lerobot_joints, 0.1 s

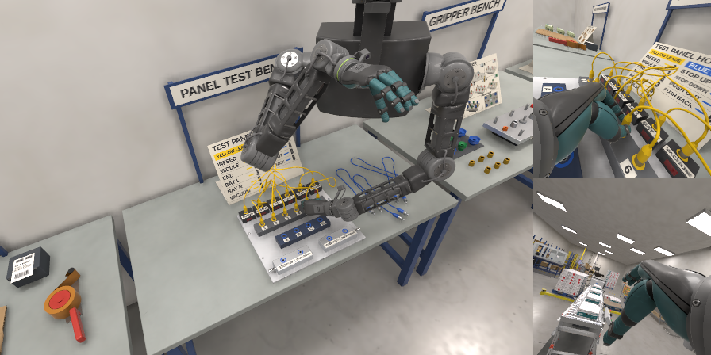R joints 59 12 -35 133 27 -82 47, 439 58 738, 47 60 -65, 63 28 72, 96, tips 15 -12 123, 21 106 124, 4 106 125, -13 107 122. L joints 7 11 -70 76 85 -41 -30, 124 -180 70, -71 -37 -60, -42 90 -7, 2, tips 17 -35 124, 16 -58 125, 7 -46 62, -10 -43 56. Torso joints 567. Base. Camera 1067 -33 1109, -70 -24 -68, -25 97 -9
{"right_j1.pos": 58.8, "right_j2.pos": 12.0, "right_j3.pos": -34.7, "right_j4.pos": 133.3, "right_j5.pos": 27.3, "right_j6.pos": -81.7, "right_j7.pos": 47.1, "right_grip.pos": 100, "right_thumb_x.pos": 15.0, "right_thumb_y.pos": -12.0, "right_thumb_z.pos": 123.1, "right_index_x.pos": 21.1, "right_index_y.pos": 105.7, "right_index_z.pos": 124.2, "right_middle_x.pos": 4.0, "right_middle_y.pos": 106.2, "right_middle_z.pos": 125.3, "right_ring_x.pos": -12.5, "right_ring_y.pos": 106.7, "right_ring_z.pos": 121.6, "left_j1.pos": 7.3, "left_j2.pos": 10.5, "left_j3.pos": -70.0, "left_j4.pos": 76.4, "left_j5.pos": 84.7, "left_j6.pos": -40.7, "left_j7.pos": -29.5, "left_grip.pos": 2, "left_thumb_x.pos": 17.4, "left_thumb_y.pos": -35.2, "left_thumb_z.pos": 123.7, "left_index_x.pos": 16.3, "left_index_y.pos": -58.2, "left_index_z.pos": 124.6, "left_middle_x.pos": 6.8, "left_middle_y.pos": -45.6, "left_middle_z.pos": 61.9, "left_ring_x.pos": -10.0, "left_ring_y.pos": -43.5, "left_ring_z.pos": 55.8, "t1.pos": 567.5, "forward.pos": 0.0, "left.pos": 0.0, "turn_left.pos": 0.0}

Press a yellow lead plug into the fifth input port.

{"right_j1.pos": 58.8, "right_j2.pos": 12.0, "right_j3.pos": -34.7, "right_j4.pos": 133.3, "right_j5.pos": 27.4, "right_j6.pos": -81.7, "right_j7.pos": 47.1, "right_grip.pos": 100, "right_thumb_x.pos": 14.9, "right_thumb_y.pos": -11.9, "right_thumb_z.pos": 123.1, "right_index_x.pos": 21.1, "right_index_y.pos": 105.6, "right_index_z.pos": 124.3, "right_middle_x.pos": 3.9, "right_middle_y.pos": 106.2, "right_middle_z.pos": 125.3, "right_ring_x.pos": -12.6, "right_ring_y.pos": 106.7, "right_ring_z.pos": 121.6, "left_j1.pos": 7.3, "left_j2.pos": 10.6, "left_j3.pos": -70.2, "left_j4.pos": 76.5, "left_j5.pos": 84.1, "left_j6.pos": -40.3, "left_j7.pos": -29.3, "left_grip.pos": 0, "left_thumb_x.pos": 19.3, "left_thumb_y.pos": -67.1, "left_thumb_z.pos": 108.1, "left_index_x.pos": 22.4, "left_index_y.pos": -27.4, "left_index_z.pos": 108.0, "left_middle_x.pos": 6.8, "left_middle_y.pos": -45.8, "left_middle_z.pos": 62.1, "left_ring_x.pos": -10.0, "left_ring_y.pos": -43.4, "left_ring_z.pos": 55.9, "t1.pos": 567.4, "forward.pos": 0.1, "left.pos": 0.0, "turn_left.pos": 0.0}
